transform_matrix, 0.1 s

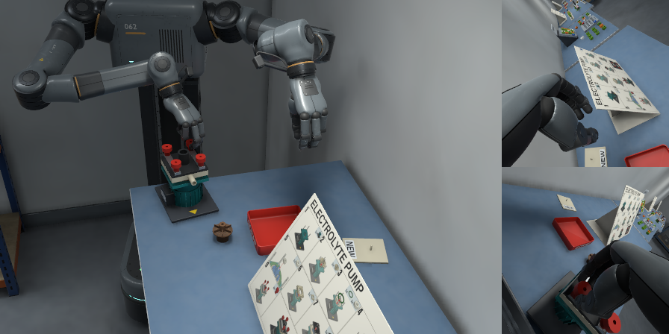R 376 119 177, -1 0 -100, 77 63 0, 19, tips 14 28 123, 25 63 124, 6 64 124, -14 43 57. L 656 396 367, -1 1 -100, -94 -34 1, 24, tips 17 -26 124, 25 -67 124, 6 -67 124, -13 -41 66. Base. Camera 1760 264 1066, -82 1 -58, 0 100 2
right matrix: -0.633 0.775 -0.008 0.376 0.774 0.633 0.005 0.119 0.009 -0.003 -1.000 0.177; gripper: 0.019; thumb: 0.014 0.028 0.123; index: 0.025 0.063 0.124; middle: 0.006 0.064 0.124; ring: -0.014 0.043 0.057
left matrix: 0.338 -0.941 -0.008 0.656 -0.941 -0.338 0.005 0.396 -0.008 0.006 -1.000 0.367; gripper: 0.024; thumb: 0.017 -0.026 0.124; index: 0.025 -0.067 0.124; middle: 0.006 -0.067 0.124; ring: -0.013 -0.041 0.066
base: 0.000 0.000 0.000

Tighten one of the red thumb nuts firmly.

right matrix: -0.653 0.757 -0.010 0.375 0.757 0.653 -0.004 0.120 0.003 -0.010 -1.000 0.177; gripper: 0.021; index: 0.025 0.065 0.124; middle: 0.006 0.066 0.124; ring: -0.013 0.043 0.057
left matrix: 0.338 -0.941 -0.008 0.655 -0.941 -0.338 0.004 0.397 -0.007 0.006 -1.000 0.367; index: 0.026 -0.067 0.124
base: 0.000 0.000 0.001
